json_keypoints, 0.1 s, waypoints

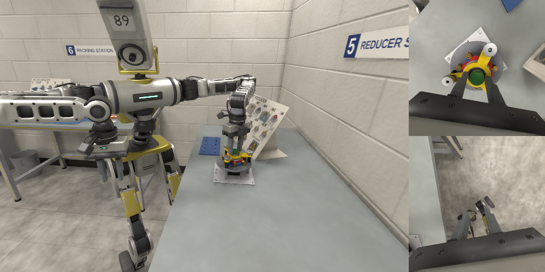R 300 -200 147, 0 0 -100, -44 -90 0, 34. L 332 272 119, 0 0 -100, 3 100 0, 40. Base. Camera 866 -265 485, -76 54 -38, 58 82 1
{"right": {"points": [299.7, -200.0, 267.4, 311.6, -175.6, 147.4, 287.8, -224.5, 147.4]}, "left": {"points": [331.2, 272.3, 238.5, 332.5, 301.8, 118.4, 330.8, 242.1, 118.6]}, "base": [0.0, 0.0, 0.000]}

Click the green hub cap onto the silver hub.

{"right": {"points": [299.8, -199.8, 267.3, 311.6, -175.6, 147.3, 287.7, -224.5, 147.4]}, "left": {"points": [335.8, 268.7, 259.7, 336.8, 298.9, 139.7, 334.4, 239.2, 139.6]}, "base": [-0.4, 0.0, 0.001]}
